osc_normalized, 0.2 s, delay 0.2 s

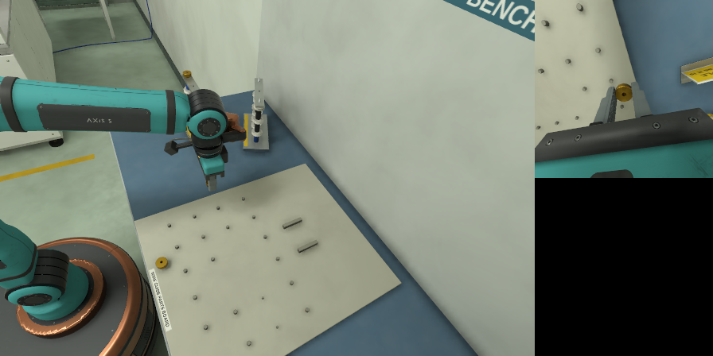R 555 -212 93, -1 -1 -100, 30 96 -1, 25. Base. Camera 304 -654 701, 48 45 -75, 76 -64 10

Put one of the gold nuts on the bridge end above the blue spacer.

[0.174, 0.113, 0.092, 0.006, 0.000, 0.233, 1.00, 0.000, 0.000, 0.000]
